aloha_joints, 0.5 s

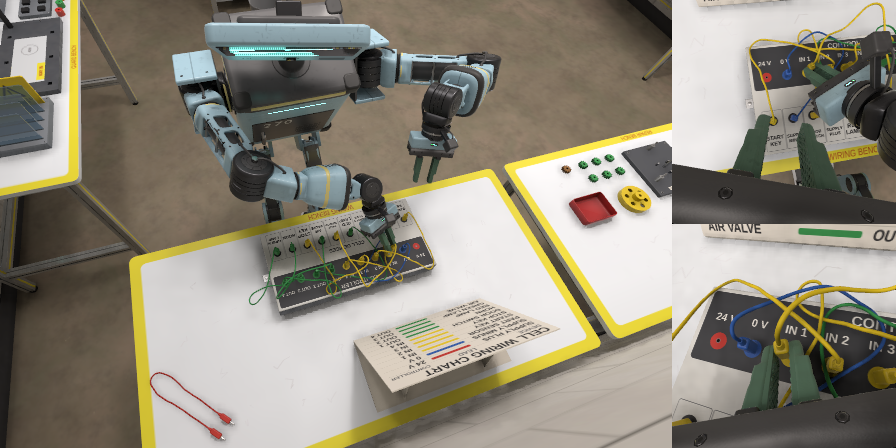R joints 125 -9 -109 80 -122 58 -100, 569 172 96, 60 27 -76, 41 -91 0, 12. L joints 136 65 -81 123 -86 87 -140, 474 266 282, 40 -15 -90, -35 -94 0, 28. Torso joints 385. Base. Camera 912 -181 1056, -42 20 -88, 31 95 7
[2.378, 1.129, -1.409, 2.142, -1.496, 1.523, -2.452, 0.25, 2.184, -0.149, -1.899, 1.389, -2.136, 1.006, -1.739, 0.11, 0.385, 0.000, 0.000, 0.000]

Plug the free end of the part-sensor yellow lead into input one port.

[2.378, 1.129, -1.409, 2.142, -1.496, 1.523, -2.451, 0.25, 2.178, -0.146, -1.905, 1.392, -2.145, 1.002, -1.733, 0.00, 0.385, 0.000, 0.000, 0.000]
